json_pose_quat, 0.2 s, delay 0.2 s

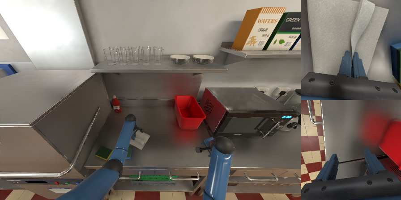R 465 -358 148, 41 -15 -90, 88 34 34, 66. L 631 148 16, 0 0 -100, -88 48 0, 8. Camera 118 1 773, 82 1 -58, 1 -100 0
{"right": {"position": [0.465, -0.358, 0.148], "rotation": [0.217, 0.572, 0.789, 0.059], "gripper": 0.066}, "left": {"position": [0.631, 0.148, 0.016], "rotation": [0.002, 0.511, -0.860, 0.000], "gripper": 0.008}}

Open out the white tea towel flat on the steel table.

{"left": {"position": [0.643, 0.140, 0.053], "rotation": [0.002, 0.511, -0.860, -0.001], "gripper": 0.005}}
